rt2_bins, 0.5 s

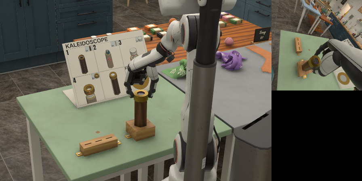R 505 -209 191, 0 0 -100, 82 58 0, 29, tips 13 33 178, 31 103 178, 9 63 99, -14 58 88, -31 58 80. Camera -621 920 1043, 63 -62 -47, -69 -72 2

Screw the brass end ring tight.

0 128 128 128 128 128 128 186 130 112 130 123 144 130 128 128 128 128 128 128 128 128 128
